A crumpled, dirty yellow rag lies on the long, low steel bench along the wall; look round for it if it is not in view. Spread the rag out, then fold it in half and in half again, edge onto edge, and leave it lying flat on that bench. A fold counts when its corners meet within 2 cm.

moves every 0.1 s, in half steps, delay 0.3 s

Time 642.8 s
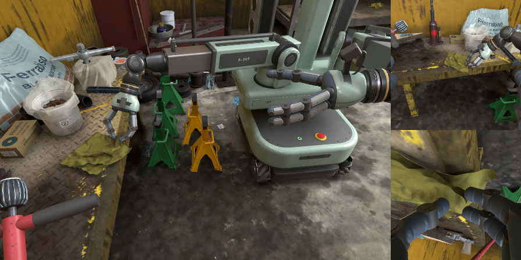C543 R428634391472574439596527489020t500481645i512520646m488516646e469591436 L536566348404518520520500598126t500575645i512426647m488426647e605562358

R504480500t500501500
R510464499
R513450498
R517450494500502504500
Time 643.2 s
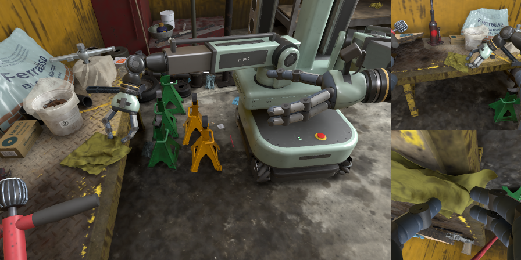C543 R428634391472574439596527489031t500475646i512523646m488523646e469591436 L536566348404518520520500598126t500575645i512426647m488426647e605562358

R532464481507514523500
R548480465516528549500
R561490452522536566500
R563494449525538572500
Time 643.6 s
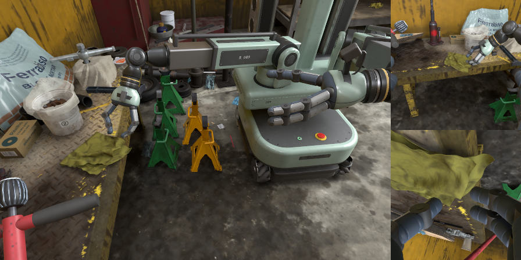C543 R430627390470574440595528488030t500476646i512523646m488523646e471586436 L536566348404518520520500598126t500575645i512426647m488426647e605562358

R552498447531536562500
R536504447539532548500
R522510446546532536500
R514514448549532531500
